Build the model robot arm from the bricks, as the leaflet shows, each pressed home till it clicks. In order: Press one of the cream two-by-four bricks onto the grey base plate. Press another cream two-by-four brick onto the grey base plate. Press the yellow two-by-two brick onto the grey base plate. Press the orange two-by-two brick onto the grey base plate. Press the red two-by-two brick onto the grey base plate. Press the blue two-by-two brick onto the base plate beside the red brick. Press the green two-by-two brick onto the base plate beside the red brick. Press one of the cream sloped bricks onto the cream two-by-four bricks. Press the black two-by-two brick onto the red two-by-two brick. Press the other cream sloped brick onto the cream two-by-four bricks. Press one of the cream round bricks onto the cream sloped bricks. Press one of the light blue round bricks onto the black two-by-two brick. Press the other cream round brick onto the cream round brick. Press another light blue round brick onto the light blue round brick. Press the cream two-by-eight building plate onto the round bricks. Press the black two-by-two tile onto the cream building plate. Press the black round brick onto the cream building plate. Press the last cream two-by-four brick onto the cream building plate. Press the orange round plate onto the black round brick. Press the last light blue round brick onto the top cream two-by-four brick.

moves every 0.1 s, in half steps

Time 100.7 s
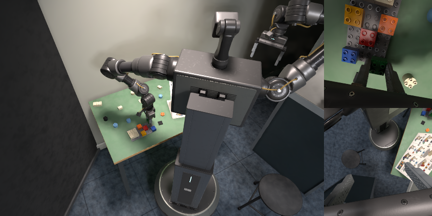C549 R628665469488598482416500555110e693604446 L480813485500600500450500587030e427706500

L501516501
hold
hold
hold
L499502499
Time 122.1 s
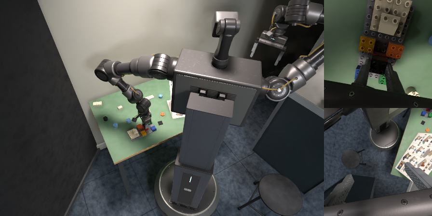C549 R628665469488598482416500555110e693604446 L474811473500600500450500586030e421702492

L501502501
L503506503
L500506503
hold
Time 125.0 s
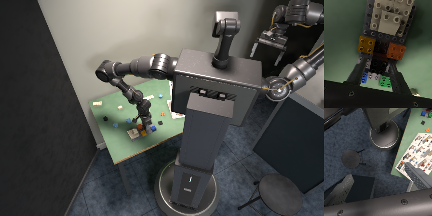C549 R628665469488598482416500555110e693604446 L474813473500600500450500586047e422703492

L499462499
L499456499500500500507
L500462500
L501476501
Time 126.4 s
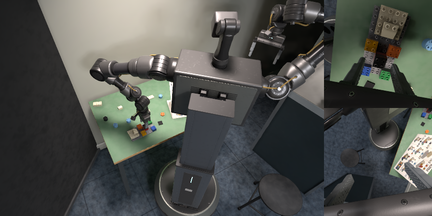C549 R626665472489598481414500551110e692604453 L472803468500600500445500584054e415697484

R496500502 B500500533
B500500516
R504500498
L504498501501500501500
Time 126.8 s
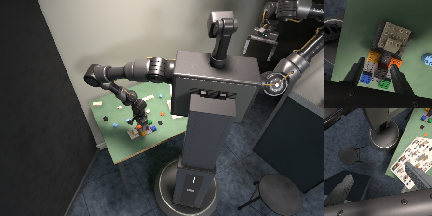C549 R622665476491598480411500545110e689604461 L468803463500600500440501580054e412697475

hold
hold
hold
hold
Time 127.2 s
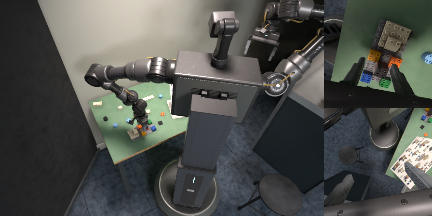C549 R623665476490598481411500545110e689604461 L469803463500600500440500580054e412697475

hold
hold
L495500509500508500500
L484502521500518500500
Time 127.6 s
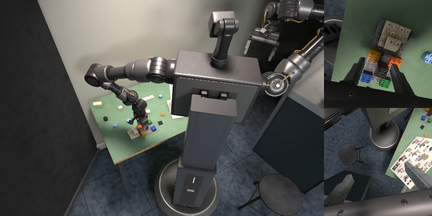C549 R623665476490598481411500545110e689604461 L469803464500600500442500582054e412697475

L466504542500532500500
L451506558500546500500
L440504573500556500500
L438502579500562500500
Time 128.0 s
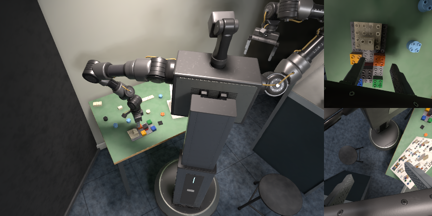C549 R622665476490598481411500545110e689604461 L459804475500600500470500596054e410690476

L437504580499562501500
L438506581500562500500
L438506581500562500500
L435504584501564501500
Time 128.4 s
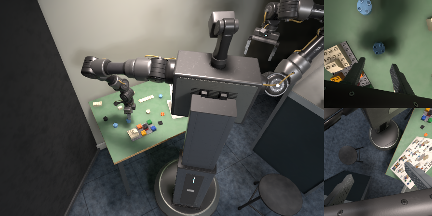C549 R623665476490598481411500545110e689604461 L445805492500600500516500599054e409685477

L435504584501564501500
L437504583500562500500
L439506580500562500500
L439506580501562501500
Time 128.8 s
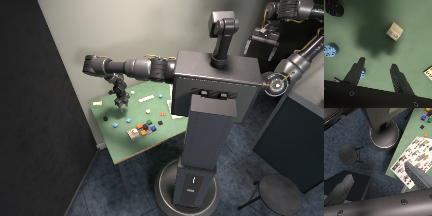C549 R622665476490598481411500545110e689604461 L432806510501600500559500581054e410686481

L446510570500556503500e518512534
L458514556499544501500
L474518535500528500500
L488518513501512501500
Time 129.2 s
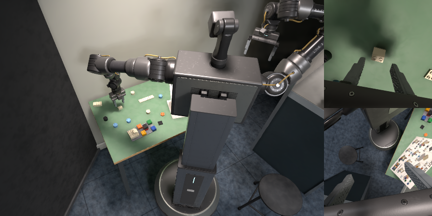C549 R622665476490598481411500545110e689604461 L422809522500600500582500558054e414689487

L496512502
hold
L500500500
hold
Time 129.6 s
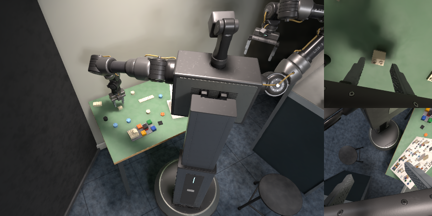C549 R622665476490598481411500545110e689604461 L422811522500600500583500556054e414690487

L500502500
L500508500
L500516500
L500530500
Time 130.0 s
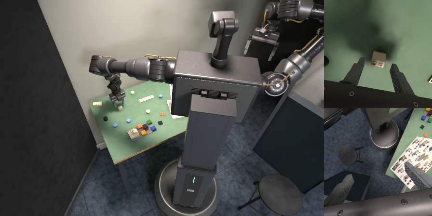C549 R622665476490598481411500545110e689604461 L422813522500600500582500557054e415691488

L503540500
L501534501
L500522500
hold
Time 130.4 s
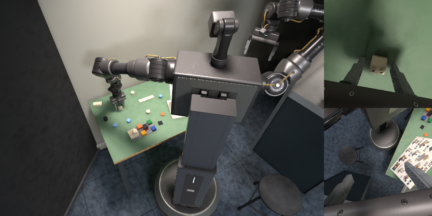C549 R622665476490598481411500545110e689604461 L422820522500600500582500557054e418696490

hold
L500500500
L500500500500500500460
L500500500500500500460
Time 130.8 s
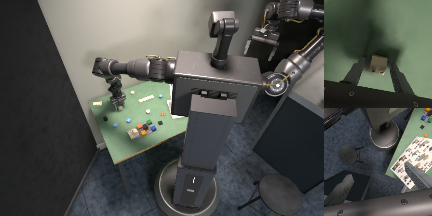C549 R622665476490598481411500545110e689604461 L422820522500600500583500556054e418697490

L500500500500500500460
L500500500500500500460
L500500500500500500462
hold
hold
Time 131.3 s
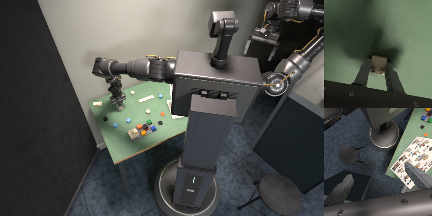C549 R622665476490598481411500545110e689604461 L422820522500600500583500557030e418697490

hold
L500486500
L500472497
L504456490500494500500
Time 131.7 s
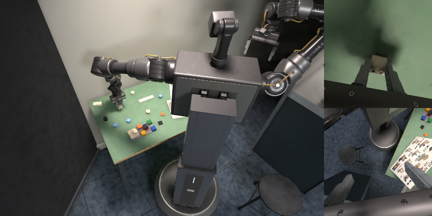C549 R622665476490598480411500545110e689604461 L422816522499600500582500557030e417694489

L509446478499484499500
L519454455499468499500
L529472435500454500500
L537484420500446500500
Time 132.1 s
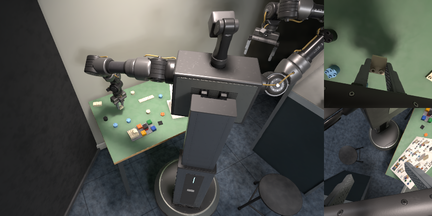C549 R622665476490598480411500545110e689604461 L426807511499600500564500577030e411687482

L541488416501442499500
L540490410501440499500
L540490407499440499500
L539490406499440499500
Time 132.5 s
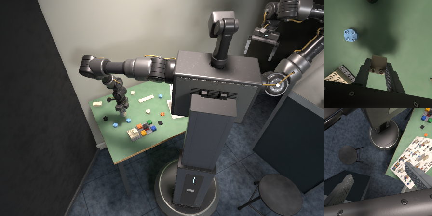C549 R622665476490598480411500545110e689604461 L435805492500600500525500597030e408682474

L537488407500442500500
L537488407500440500500
L539488411501440499500
L539490411500442497500
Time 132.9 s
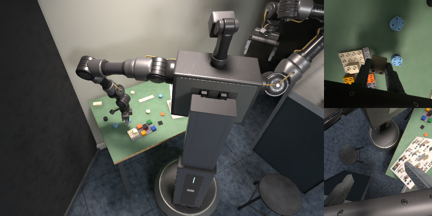C549 R622665476490598480411500545110e689604461 L444803473500600501482499598030e406680469

L536494417499446499500
L531504429500452500500
L524512443500460500500
L511518467500478500500e507526507
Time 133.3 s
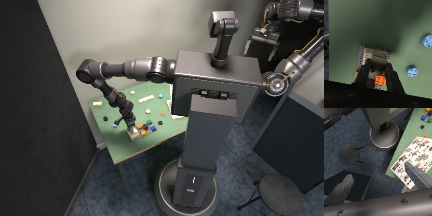C549 R623665476490598481411500545110e689604461 L449804459500600500451500587030e406684467

L505520486
L501512499
hold
L500500500500500500500
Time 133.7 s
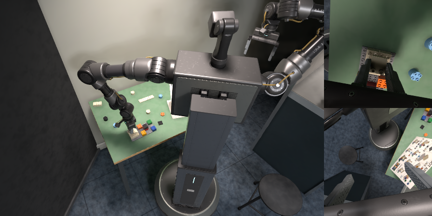C549 R622665476490598481411500545110e689604461 L450806458500600500450500587030e407687469

hold
hold
L497504500
L497510500
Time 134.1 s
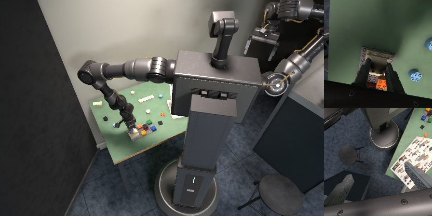C549 R622665476490598481411500545110e689604461 L449807458500600500450500587030e407687469

L499518501500498500500
L500522500
L501520501
L503516503
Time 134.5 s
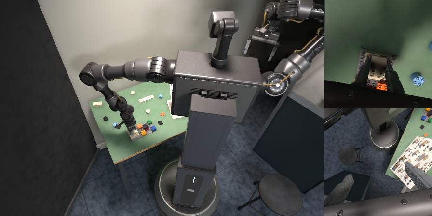C549 R622665476490598481411500545110e689604461 L450811458500600500449500586030e408691470

L502510504
L504506504
L504504504
hold
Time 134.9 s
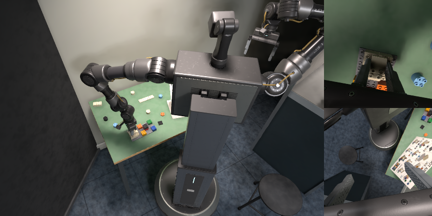C549 R622665476490598481411500545110e689604461 L450812459500600500449500586030e409692470

L500502503
hold
L500502500
L501502499
L503502497
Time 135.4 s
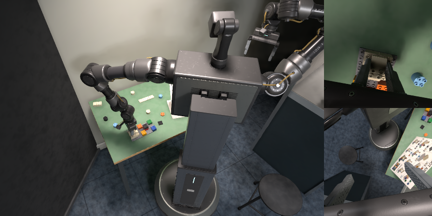C549 R623665476490598481411500545110e689604461 L450812459500600500449500586030e409692470

L503502494
L501502499
L499502501
hold
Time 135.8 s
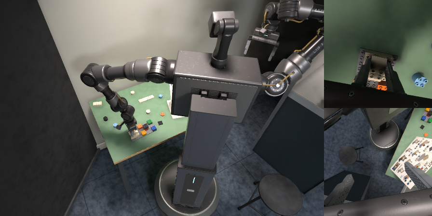C549 R623665476490598481411500545110e689604461 L450812459500600500449500586030e409693470

L497502500
L499508499
L499514499
L499516499
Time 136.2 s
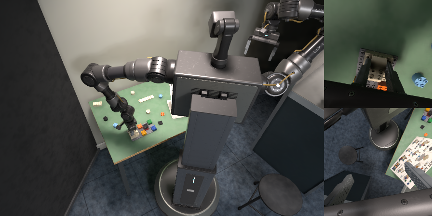C549 R623665476490598481411500545110e689604461 L450813459500600500449500586030e409693470

L499514499
hold
hold
L499506499
L500502500500500500517
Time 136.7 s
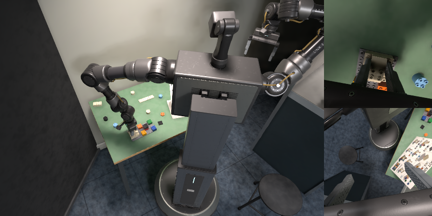C549 R623665476490598481411500545110e689604461 L450813459500600500449500586030e409693470

L500500500
hold
hold
hold
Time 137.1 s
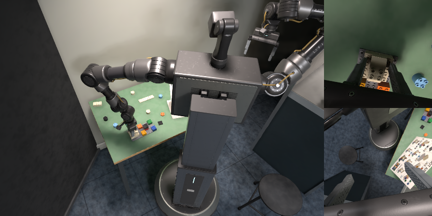C549 R622665476490598481411500545110e689604461 L450813459500600500449499586047e409693470

hold
hold
hold
L500488500
L501474501500500500507
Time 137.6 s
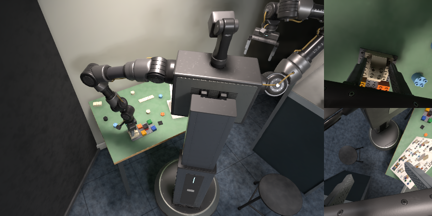C549 R622665476490598481411500545110e689604461 L450812459500600500449499586047e409693470

L499458513
L500450530
L498462560
L495484587
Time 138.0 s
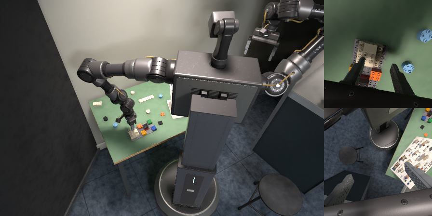C549 R623665476490598481411500545110e689604461 L450803468500600501449499586054e407684470

L493498604
L492504611
L492506614
L493508609
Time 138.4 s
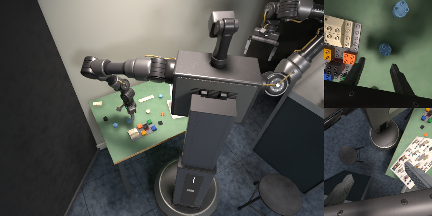C549 R622665476490598481411500545110e689604461 L448804492500600500449500586054e409685476

L495506605
L496504606500498500500e523514550
L495502608
L493500609
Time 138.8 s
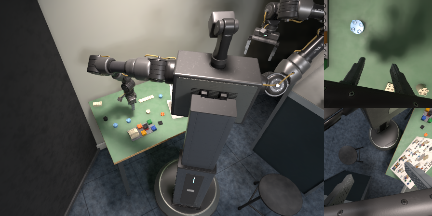C549 R622665476490598481411500545110e689604461 L446805515500600500448500586054e413689486

L495502605
L496502606
L496502606
L495502605
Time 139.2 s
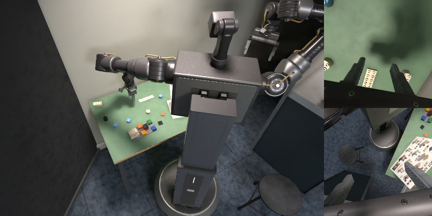C549 R622665476490598481411500545110e689604461 L445805537500600500449500586054e421693497

L496504606
L496506604
L497510591
L496514571
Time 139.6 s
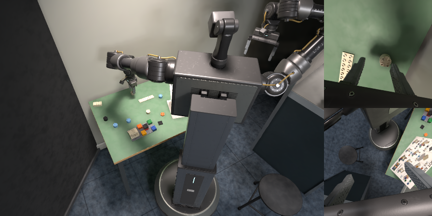C549 R623665476490598481411500545110e689604461 L444807558501600500448500586054e433698510

L495518544
L495518517
L496514502
hold
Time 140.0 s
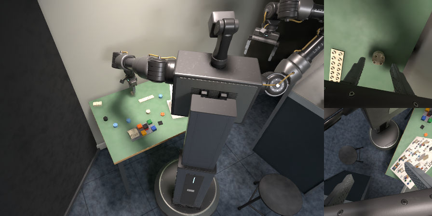C549 R622665476490598481411500545110e689604461 L443810562500600500449500586054e440702514

hold
hold
L500508503
L499520501
